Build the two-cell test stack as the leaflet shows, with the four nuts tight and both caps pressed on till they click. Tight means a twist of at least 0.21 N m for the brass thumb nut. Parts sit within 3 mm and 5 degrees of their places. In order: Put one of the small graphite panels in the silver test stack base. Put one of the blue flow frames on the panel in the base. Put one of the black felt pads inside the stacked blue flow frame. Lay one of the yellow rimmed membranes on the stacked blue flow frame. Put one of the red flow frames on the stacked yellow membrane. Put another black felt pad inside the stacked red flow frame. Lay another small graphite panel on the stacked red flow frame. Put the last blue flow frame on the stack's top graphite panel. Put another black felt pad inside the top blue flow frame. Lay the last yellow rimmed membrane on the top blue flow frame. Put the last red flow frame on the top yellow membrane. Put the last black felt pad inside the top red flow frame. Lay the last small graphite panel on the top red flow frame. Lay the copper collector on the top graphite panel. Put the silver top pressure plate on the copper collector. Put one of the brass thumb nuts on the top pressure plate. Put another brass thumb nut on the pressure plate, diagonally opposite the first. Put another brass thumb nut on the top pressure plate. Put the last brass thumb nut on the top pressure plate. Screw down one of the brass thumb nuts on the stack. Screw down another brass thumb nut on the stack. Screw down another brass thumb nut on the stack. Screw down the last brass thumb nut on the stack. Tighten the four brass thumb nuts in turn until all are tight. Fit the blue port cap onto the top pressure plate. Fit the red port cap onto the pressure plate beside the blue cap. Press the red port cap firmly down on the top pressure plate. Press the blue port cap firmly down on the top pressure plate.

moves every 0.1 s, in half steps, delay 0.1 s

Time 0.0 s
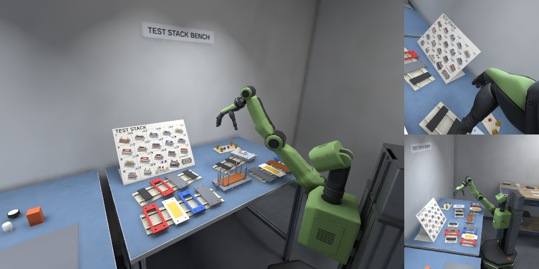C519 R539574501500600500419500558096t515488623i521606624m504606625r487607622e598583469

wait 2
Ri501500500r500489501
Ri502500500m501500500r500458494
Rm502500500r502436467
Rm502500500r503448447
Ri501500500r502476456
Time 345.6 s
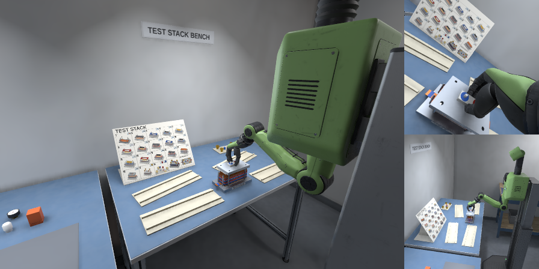C519 R543609457502600500448501585018t515530624i523563625m507563625r490543555e600586384

R498498500500498500500
hold
hold
R502496500500500500500
R502496500500502500500
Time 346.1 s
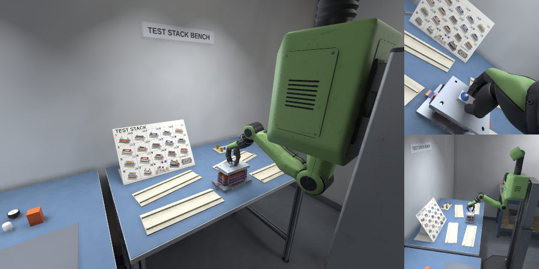C519 R543609457502600500447501585018t515530624i523563625m507563625r490543555e599586384

R501498498
R500498498500500500500
R497498497500498500500
hold
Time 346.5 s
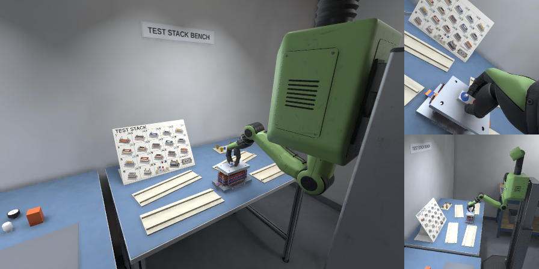C519 R543609457502600500447501585018t515530624i523563625m507563625r490543555e599586384

R498498500
hold
R500498502500502500500
hold
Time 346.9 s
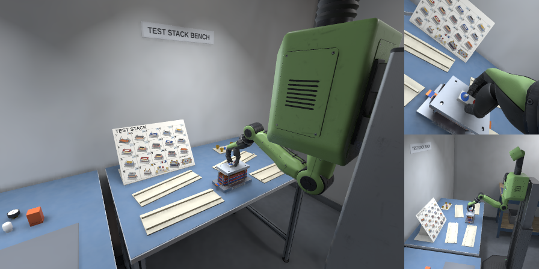C519 R543609457502600499447502585018t515530624i523563625m507563625r490543555e599586384

R500496500502498500500
R501496498
hold
R499498496
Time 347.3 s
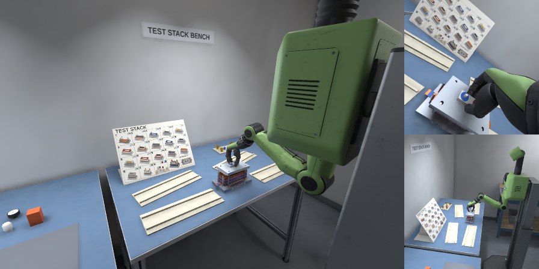C519 R543609457502600500447501585018t515530624i523563625m507563625r490543555e600586384

R500500498498502500500t504528489i499486495m498486494
hold
hold
R498498499i498487495m500487494
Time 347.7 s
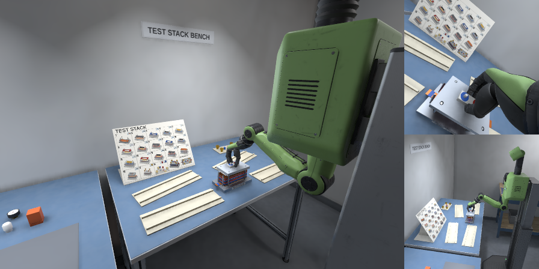C519 R543610457502600499448502585018t515530624i525563625m505563626r490543555e600586384

hold
hold
R500496500
hold
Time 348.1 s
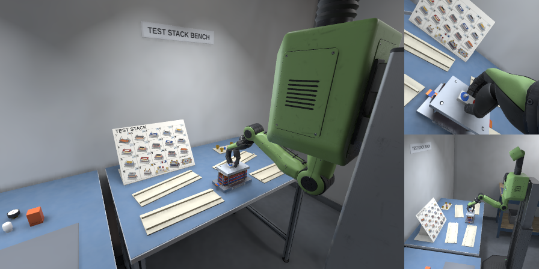C519 R543610457502600499448502585018t515530624i525563625m506563626r490543555e600586384

hold
R500500498
R500504498
R500508498
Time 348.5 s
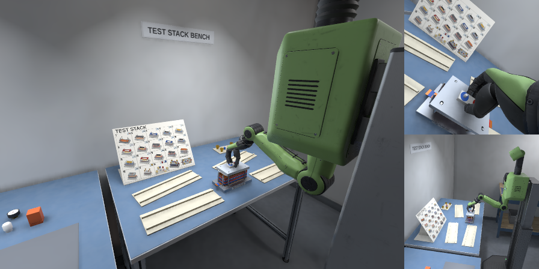C519 R543611457502600499448502585018t516530624i525563625m506563626r490543555e600586384

R500508498
R500506498
R500504498
hold
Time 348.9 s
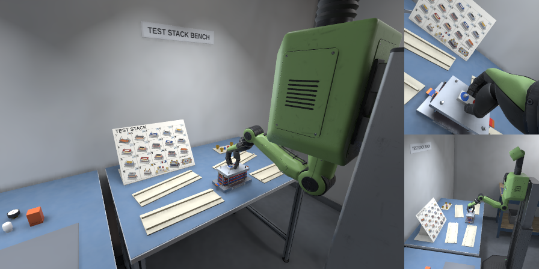C519 R543613457502600499447502585018t516530624i525563625m506563626r490543555e600586383

hold
hold
R500500500t501514496i499493498m499493498
Rt499500500i500499500m500499500
Rt500499500i500502500m500502500
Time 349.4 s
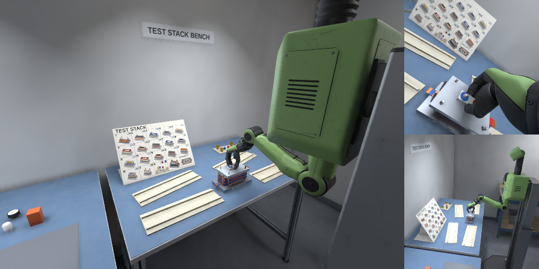C519 R543613457502600499448501585019t515529624i525563625m506563626r490543555e600586383

Rt500498500i500503500m500503500
Rt500497500i500504500m500504500
Rt500493500i500507500m500507500r500499503
Rt500492500i499508500m500508500r500499505
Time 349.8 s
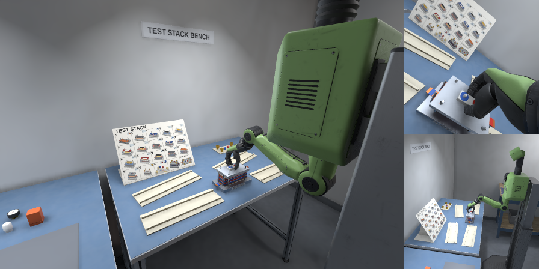C519 R543613457502600499448501585026t515526625i525567625m506567626r490543555e600586383

Rr500499505
Rt500497500r500499505
Rr500499505
R500496498m500500499r500499504
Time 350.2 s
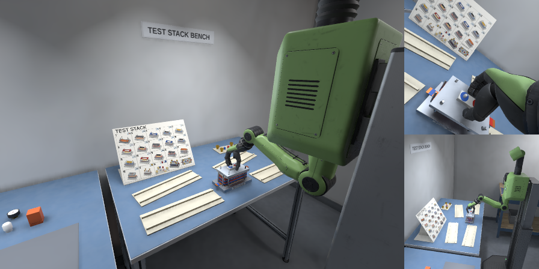C519 R543613457502600499448502585040t515519624i524574625m506574626r490542562e600586383

R500490498r500499503
R500478500r500499502
R500462500
R500456500
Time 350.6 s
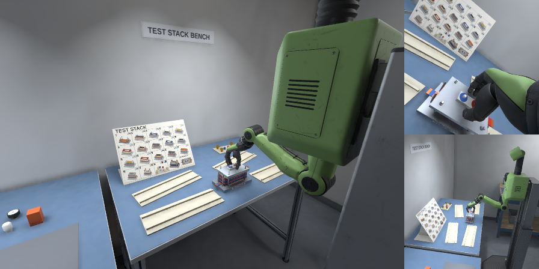C519 R543610457502600499448502585040t515519625i524574625m506574625r490540566e599586384

R500462500
R500476500
R500490500500498500500
hold
